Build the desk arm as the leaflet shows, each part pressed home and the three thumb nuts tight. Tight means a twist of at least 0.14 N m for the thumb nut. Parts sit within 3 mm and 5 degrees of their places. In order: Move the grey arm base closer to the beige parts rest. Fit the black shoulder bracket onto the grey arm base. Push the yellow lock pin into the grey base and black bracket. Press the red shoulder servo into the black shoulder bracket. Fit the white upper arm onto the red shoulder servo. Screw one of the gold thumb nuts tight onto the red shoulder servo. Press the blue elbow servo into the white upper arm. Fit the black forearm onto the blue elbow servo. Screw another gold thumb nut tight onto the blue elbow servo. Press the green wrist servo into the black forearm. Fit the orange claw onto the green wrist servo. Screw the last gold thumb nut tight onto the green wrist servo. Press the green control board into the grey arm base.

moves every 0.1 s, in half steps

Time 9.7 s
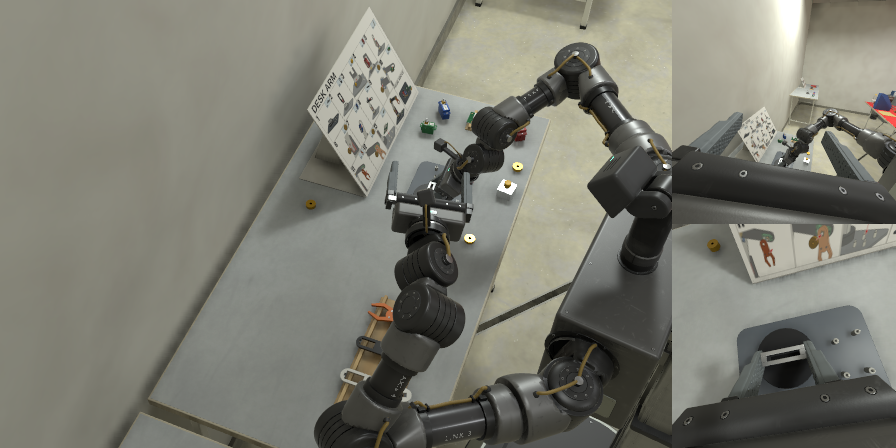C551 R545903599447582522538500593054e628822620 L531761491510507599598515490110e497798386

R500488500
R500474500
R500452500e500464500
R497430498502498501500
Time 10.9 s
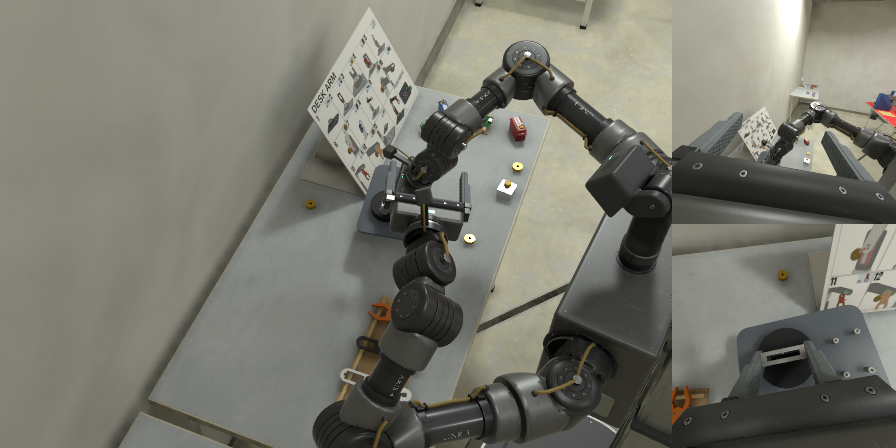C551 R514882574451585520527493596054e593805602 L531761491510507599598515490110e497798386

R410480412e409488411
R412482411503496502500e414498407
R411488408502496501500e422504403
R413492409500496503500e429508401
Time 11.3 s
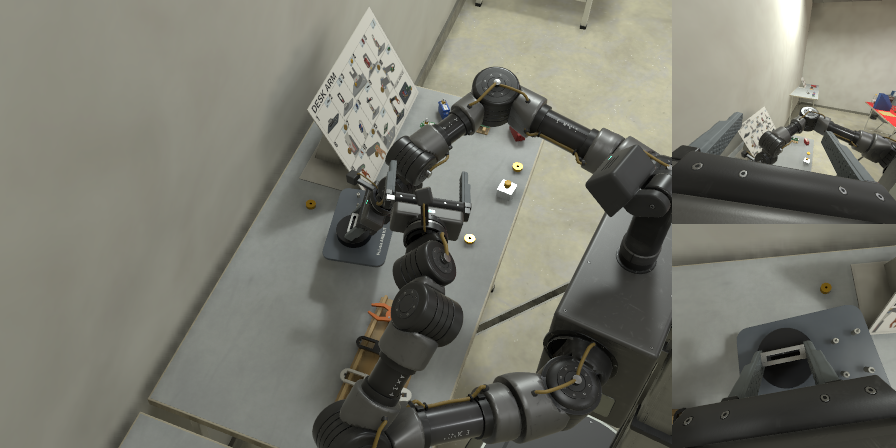C551 R494883555451585518524494597054e574806583 L530761491510507599598515490110e497798386

R413496412502496504500e439504396
R417500414499496504500e445510395
R426506419498498506500e456522404
R435514426497498508500e467528414
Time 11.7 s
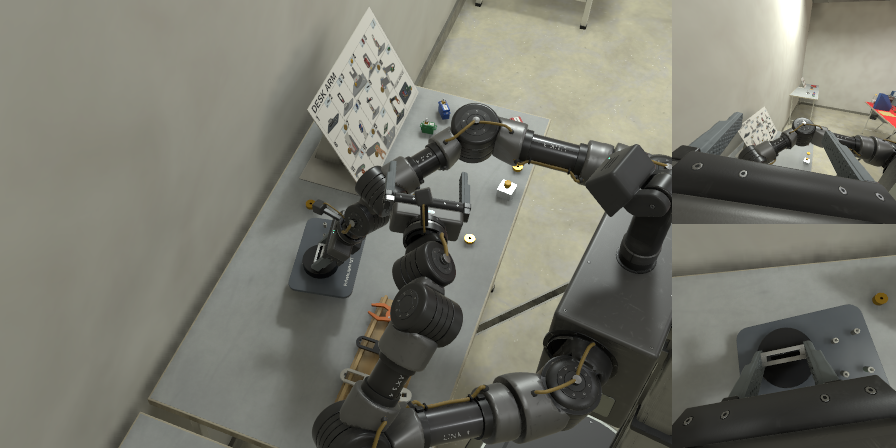C551 R475887537448584514522498598054e562811561 L530761491510507599598515490110e497798386

R455532447497498508500
R480524470499498509500
R497520490
R503516502
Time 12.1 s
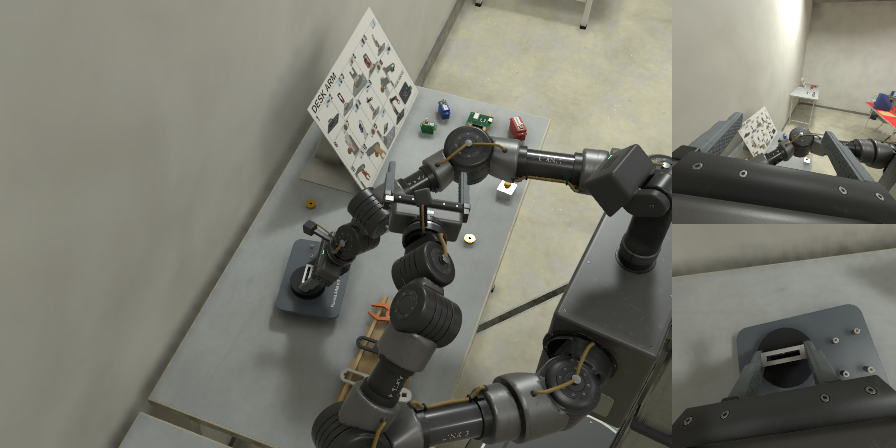C551 R469897531444582511521501598054e559819553 L530761491510507599598515490110e497798386

R508520503
R506514499502500501500
R504508501
R506504502
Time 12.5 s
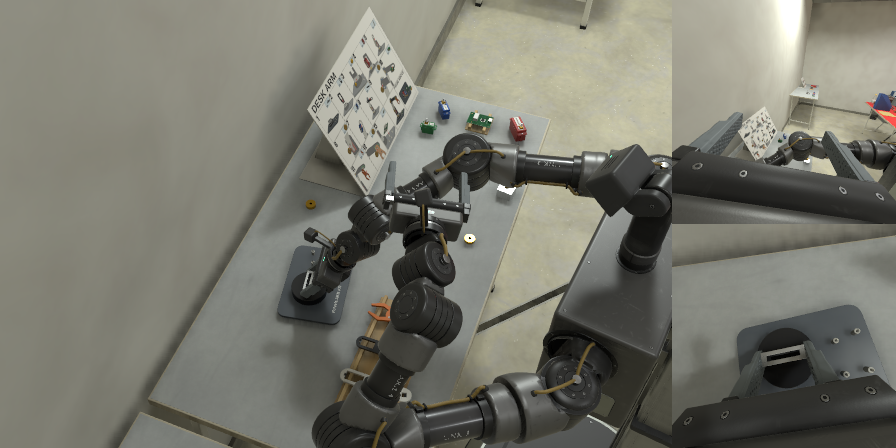C551 R469902531445583511521500598054e559824552 L530761491510507599598515490110e497798386

R506502502
R506504499
R506506499
hold
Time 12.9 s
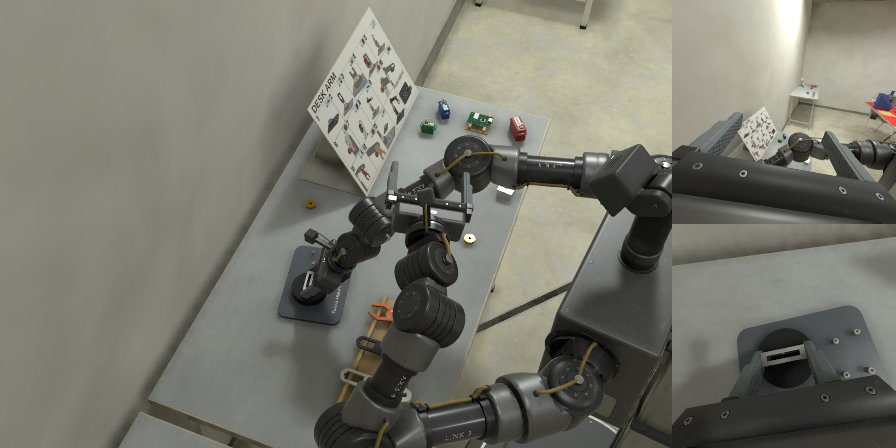C551 R469903531444582512520500598054e559825551 L531761491510507599598515490110e497798386

hold
hold
R503488500500500500500
hold
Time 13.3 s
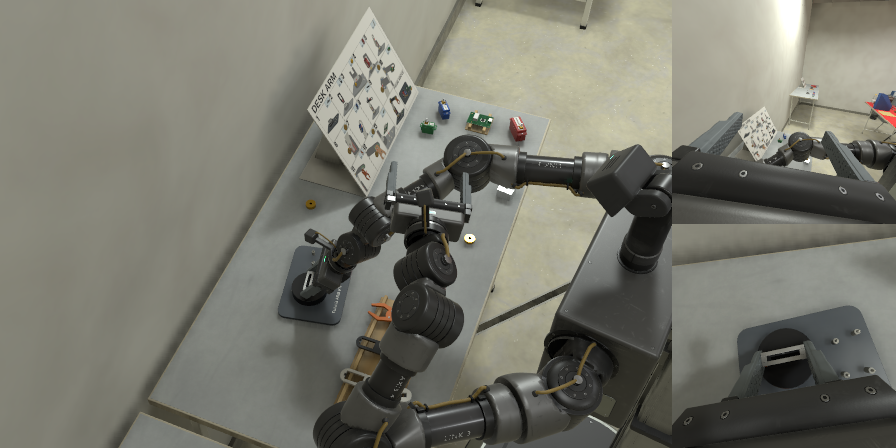C551 R469903531444582512520500598054e559825552 L530761491510507599598515490110e497798386

hold
hold
R507486498
hold
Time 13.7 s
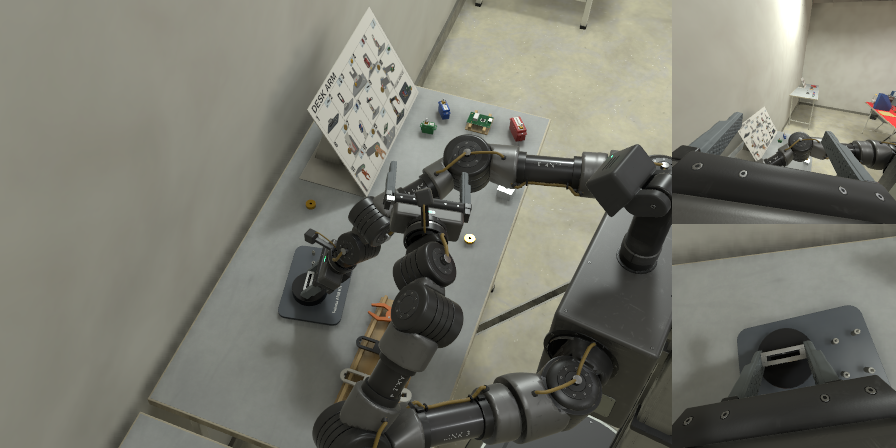C551 R470903531444582511520500598054e559824552 L530761491510507599598515489110e497798386

hold
hold
R507486498
hold
hold
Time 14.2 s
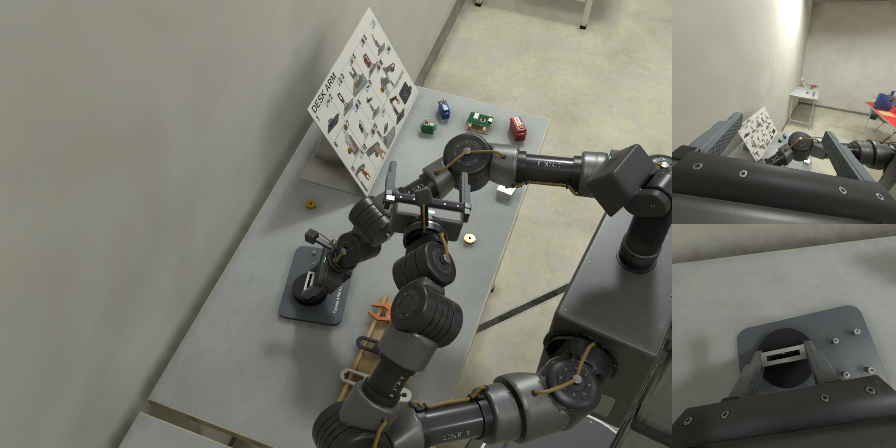C551 R470903531444582511520500598054e559824552 L530761491510507599598515489110e497798386

hold
hold
R503496500500500500513
hold
hold
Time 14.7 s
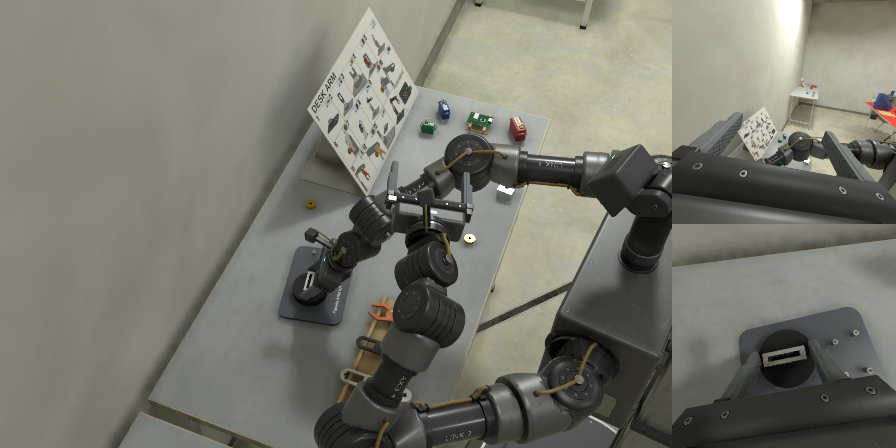C551 R470901530444582511520500598067e559824552 L531761490510507599598515490110e497798386

hold
R503508502
R507506500500502500500
R514496498
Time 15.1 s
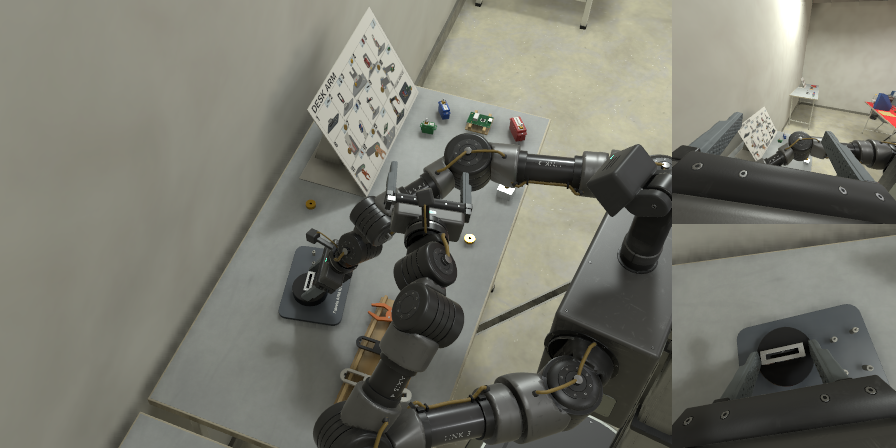C551 R470902531444582512521500598067e559824553 L531761491510507599598515490110e497798386

R521480498
R530466500498508496500
R543464502492522484500
R556458504489540475503
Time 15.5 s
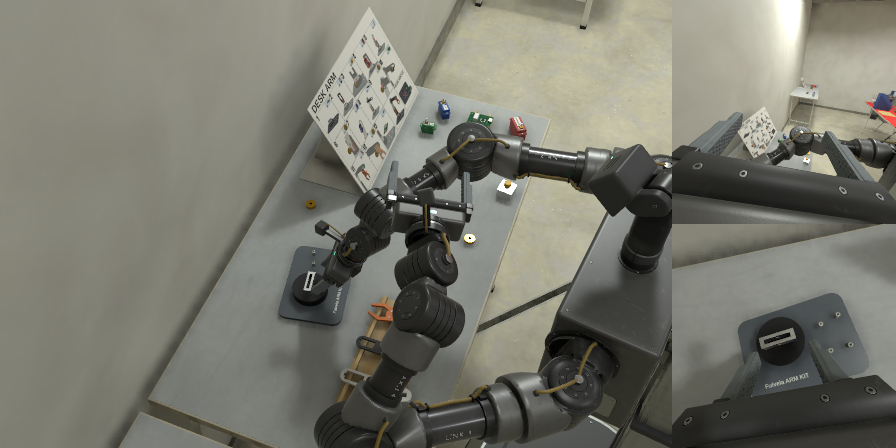C551 R479895531451586514532502595067e560820556 L531761491510507599598515489110e497798386

R575452505490558466500e490456453
R589450503491568461500e489438437
R594452504494572464500e493432435
R600460506496572468500e499430450
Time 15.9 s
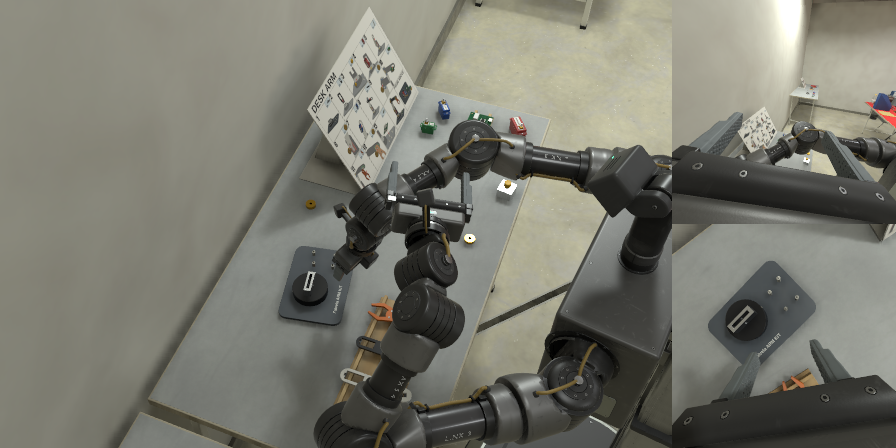C551 R495886531480595524569496573070e558808546 L531761490510507599598515490110e497798386

R612472505493572472500e506432485
R615490509485562479500e518444543
R600516516474538488500e533464601
R580532519465516497500e540484621
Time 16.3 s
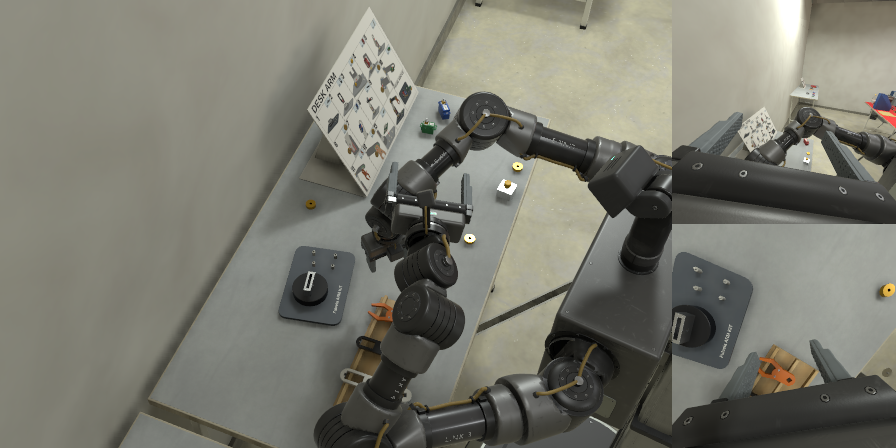C551 R519885533502599513592493539070e562796554 L531761490510507599598515490110e497798386

R554534517469500502500
R529524511479494505500
R512512504489496502500
hold
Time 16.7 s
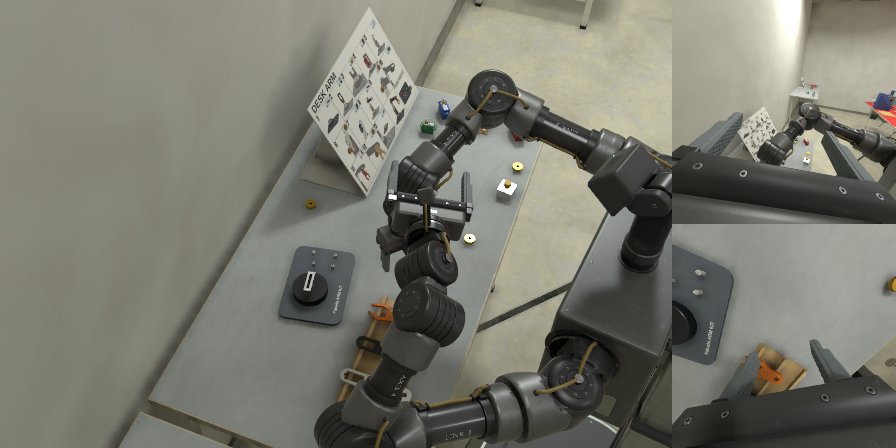C551 R525889535500600500591500541070e569797571 L531761491510507599598515489110e497798386

hold
hold
B500500502
B500500509
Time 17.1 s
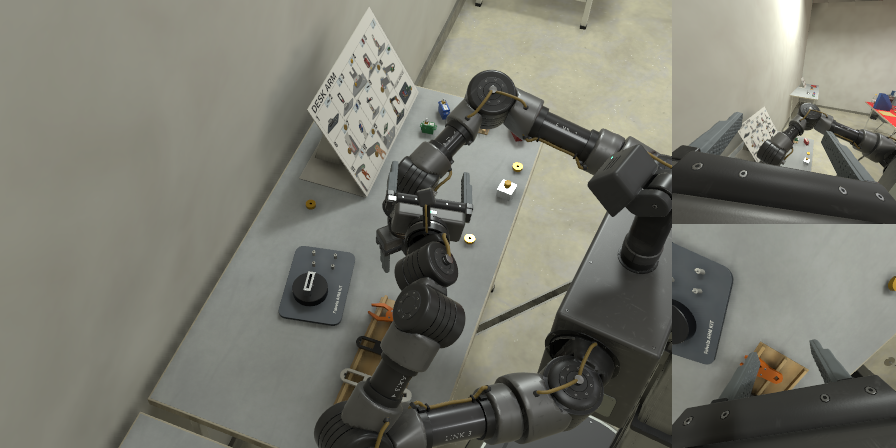C551 R525889535500600500591500541070e569797571 L531761491509507599598515490110e497798386

B500500521
B500500534
R499498494 B500500544
L501500496 B500500554
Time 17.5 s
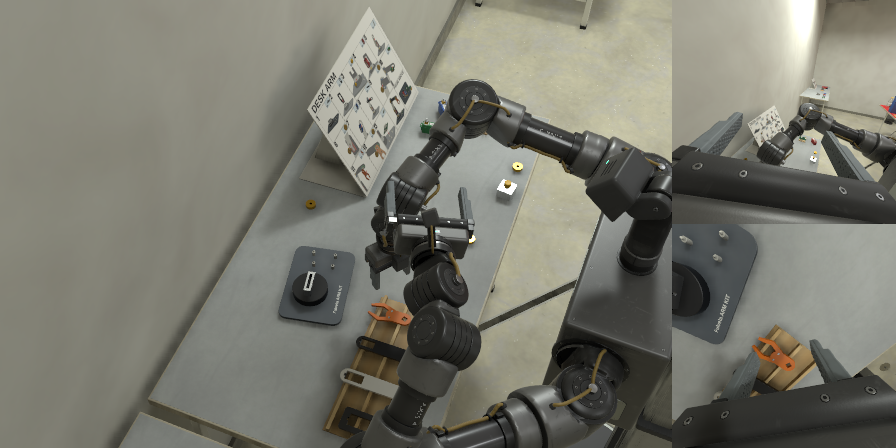C551 R517889522500600500586500551070e559798565 L528761479498507600599515501110e505798373

L501500496 B500500560
B500500568
B500500572
R500500497 B500500576
